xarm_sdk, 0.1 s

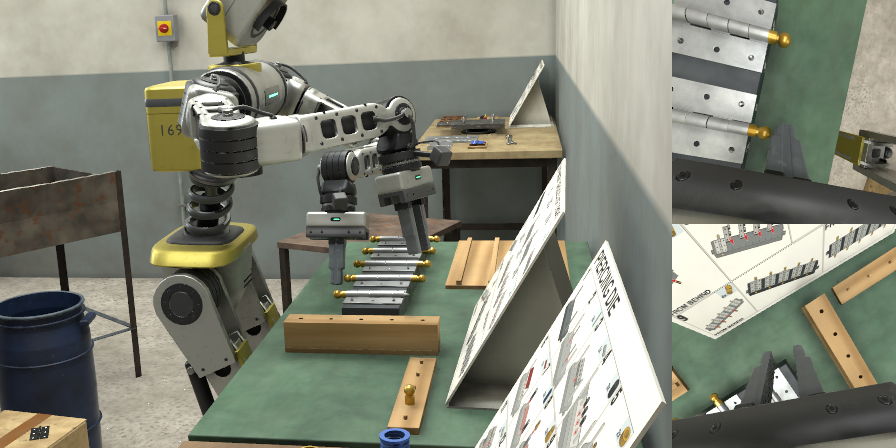R 415 -328 147, 19 -14 -97, -37 -93 6, 24. L 247 -150 40, -2 -35 -94, -100 3 1, 0. Base. Camera 541 -1776 511, -17 96 -22, 99 16 -5
right.set_servo_cartesian([415.3, -328.5, 146.9, 176.4, -13.1, -20.8])
right.set_gripper_position(184)
left.set_servo_cartesian([246.6, -149.9, 39.9, 179.6, -20.2, -91.7])
left.set_gripper_position(0)
base.move(0.0, 0.0, 0.0)

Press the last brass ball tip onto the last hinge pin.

right.set_servo_cartesian([415.0, -350.4, 148.6, 176.8, -20.4, -24.4])
left.set_servo_cartesian([246.6, -150.0, 40.1, 179.6, -20.2, -91.7])
base.move(0.1, 0.0, 0.0)
